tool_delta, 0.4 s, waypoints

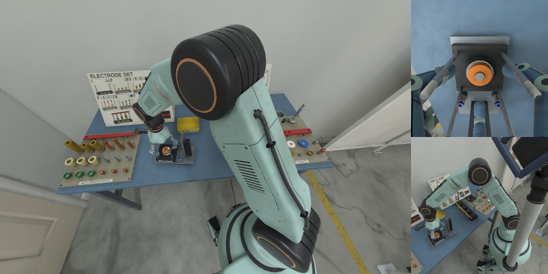R -202 575 353, -2 100 0, 53 1 85, 70, tips 0 -44 147, 38 22 147, -36 21 146. Base. Head -24 54. Camera 1520, 0 81 58, 100 0 0

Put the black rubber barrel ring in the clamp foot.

R504498402500500500502t500499500i500500500m498501500 B500500500
